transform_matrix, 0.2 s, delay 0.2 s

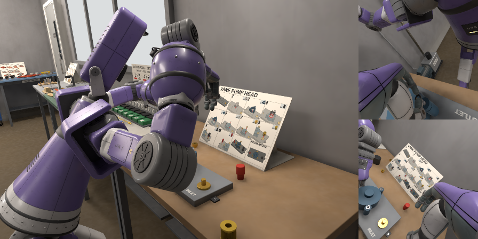R 333 -300 321, 0 0 -100, 91 42 0, 52, tips 15 13 124, 23 80 125, 6 81 125, -10 40 66. L 313 -28 108, -2 -2 -100, 50 86 -3, 3, tips 18 -33 106, 18 -59 108, 7 -43 66, -10 -41 58. Base. Camera -54 -909 517, 43 85 -30, 88 -47 -7
right matrix: -0.424 0.906 0.004 0.333 0.906 0.424 0.000 -0.300 -0.001 0.004 -1.000 0.321; gripper: 0.052; thumb: 0.015 0.013 0.124; index: 0.023 0.080 0.125; middle: 0.006 0.081 0.125; ring: -0.010 0.040 0.066
left matrix: -0.865 0.502 -0.017 0.313 0.502 0.864 -0.021 -0.028 0.005 -0.026 -1.000 0.108; gripper: 0.003; thumb: 0.018 -0.033 0.106; index: 0.018 -0.059 0.108; middle: 0.007 -0.043 0.066; ring: -0.010 -0.041 0.058
base: 0.000 0.000 0.000

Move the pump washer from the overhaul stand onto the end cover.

right matrix: -0.424 0.906 0.004 0.332 0.906 0.424 0.000 -0.300 -0.002 0.004 -1.000 0.322; gripper: 0.053; thumb: 0.015 0.012 0.124; ring: -0.010 0.041 0.065
left matrix: -0.868 0.497 -0.014 0.313 0.497 0.867 -0.023 -0.029 0.000 -0.027 -1.000 0.103; gripper: 0.000; thumb: 0.017 -0.036 0.105; index: 0.018 -0.055 0.106; middle: 0.007 -0.043 0.065
